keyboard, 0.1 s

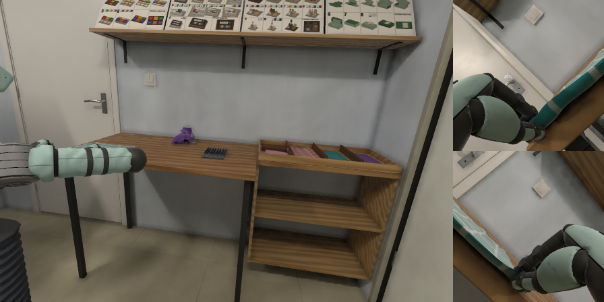R -578 343 1011, 11 67 73, 10 -74 67, 0, tips 13 33 106, 18 42 106, 3 42 106. L -829 345 1049, 11 67 73, -11 74 -66, 0, tips 12 -32 106, 18 -44 106, 4 -45 107. Base. Camera 1158, 2 27 96, 100 -6 0

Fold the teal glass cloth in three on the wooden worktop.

R> r4 w1 j1 L> r4 w1
